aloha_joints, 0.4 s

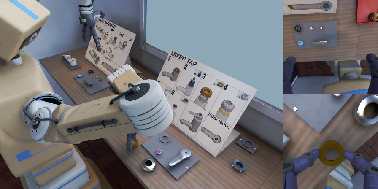R joints 140 52 -126 142 -71 18 -45, 274 -317 46, 0 0 -100, -77 -64 0, 39, tips 0 -27 145, 0 29 146. L joints 155 1 -126 75 -84 66 -123, 382 147 271, 0 0 -100, 0 -100 0, 126, tips 0 75 146, 0 -74 147. Torso joints 380. Base. Camera -17 -727 677, 50 61 -62, 77 -64 0
[2.697, 0.012, -2.202, 1.310, -1.459, 1.157, -2.148, 1.00, 0.000, 0.075, 0.146, 0.000, -0.074, 0.147, 2.440, 0.901, -2.191, 2.478, -1.231, 0.320, -0.781, 0.31, 0.000, -0.027, 0.145, 0.000, 0.029, 0.146, 0.380, 0.000, 0.000, 0.000]

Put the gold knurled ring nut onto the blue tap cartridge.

[2.697, 0.011, -2.203, 1.310, -1.458, 1.157, -2.148, 1.00, 0.000, 0.075, 0.146, 0.000, -0.074, 0.147, 2.465, 0.899, -2.176, 2.468, -1.244, 0.362, -0.786, 0.19, 0.000, 0.000, 0.135, 0.000, -0.011, 0.128, 0.380, 0.000, 0.000, 0.000]
